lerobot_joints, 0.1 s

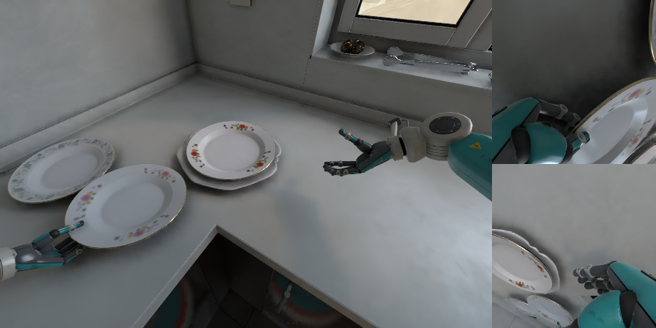R joints 47 72 -41 76 -47 69 -62, 394 -259 123, 58 81 6, -16 19 -97, 63, tips 10 -8 81, 14 69 82, 3 70 83, -8 70 80, -19 69 68. L joints 13 77 -28 97 -55 32 -68, 374 246 47, 70 -71 1, -2 -1 100, 0, tips 11 -31 81, 14 -41 82, 4 -42 82, -8 -41 80, -17 -37 71. Torso joints 303. Head -12 45. Camera 128 -17 395, 69 -15 -71, -21 -98 0
{"right_j1.pos": 47.0, "right_j2.pos": 72.2, "right_j3.pos": -41.0, "right_j4.pos": 76.2, "right_j5.pos": -46.9, "right_j6.pos": 68.9, "right_j7.pos": -62.5, "right_grip.pos": 100, "right_thumb_x.pos": 9.8, "right_thumb_y.pos": -7.6, "right_thumb_z.pos": 81.3, "right_index_x.pos": 13.9, "right_index_y.pos": 69.4, "right_index_z.pos": 82.1, "right_middle_x.pos": 2.6, "right_middle_y.pos": 69.9, "right_middle_z.pos": 82.7, "right_ring_x.pos": -8.3, "right_ring_y.pos": 70.1, "right_ring_z.pos": 80.3, "right_little_x.pos": -18.6, "right_little_y.pos": 68.7, "right_little_z.pos": 67.6, "left_j1.pos": 12.7, "left_j2.pos": 77.1, "left_j3.pos": -28.4, "left_j4.pos": 97.1, "left_j5.pos": -55.2, "left_j6.pos": 31.6, "left_j7.pos": -67.5, "left_grip.pos": 0, "left_thumb_x.pos": 11.2, "left_thumb_y.pos": -31.4, "left_thumb_z.pos": 80.6, "left_index_x.pos": 14.4, "left_index_y.pos": -40.5, "left_index_z.pos": 82.2, "left_middle_x.pos": 3.8, "left_middle_y.pos": -42.0, "left_middle_z.pos": 82.4, "left_ring_x.pos": -7.9, "left_ring_y.pos": -40.5, "left_ring_z.pos": 80.1, "left_little_x.pos": -17.5, "left_little_y.pos": -37.2, "left_little_z.pos": 71.3, "t1.pos": 303.2, "pan.pos": -12.1, "tilt.pos": 45.0}

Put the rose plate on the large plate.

{"right_j1.pos": 47.0, "right_j2.pos": 72.3, "right_j3.pos": -41.0, "right_j4.pos": 76.3, "right_j5.pos": -46.9, "right_j6.pos": 68.8, "right_j7.pos": -62.5, "right_grip.pos": 100, "right_thumb_x.pos": 9.8, "right_thumb_y.pos": -7.6, "right_thumb_z.pos": 81.3, "right_index_x.pos": 13.9, "right_index_y.pos": 69.4, "right_index_z.pos": 82.1, "right_middle_x.pos": 2.6, "right_middle_y.pos": 69.8, "right_middle_z.pos": 82.7, "right_ring_x.pos": -8.3, "right_ring_y.pos": 70.0, "right_ring_z.pos": 80.3, "right_little_x.pos": -18.6, "right_little_y.pos": 68.6, "right_little_z.pos": 67.6, "left_j1.pos": 7.9, "left_j2.pos": 76.3, "left_j3.pos": -23.5, "left_j4.pos": 96.6, "left_j5.pos": -48.2, "left_j6.pos": 31.2, "left_j7.pos": -74.9, "left_grip.pos": 0, "left_thumb_x.pos": 16.4, "left_thumb_y.pos": -62.7, "left_thumb_z.pos": 52.3, "left_index_x.pos": 12.6, "left_index_y.pos": -19.4, "left_index_z.pos": 71.2, "left_middle_x.pos": 3.4, "left_middle_y.pos": -29.1, "left_middle_z.pos": 76.6, "left_ring_x.pos": -7.5, "left_ring_y.pos": -35.6, "left_ring_z.pos": 78.4, "left_little_x.pos": -17.3, "left_little_y.pos": -36.8, "left_little_z.pos": 71.1, "t1.pos": 303.3, "pan.pos": -12.1, "tilt.pos": 45.0}
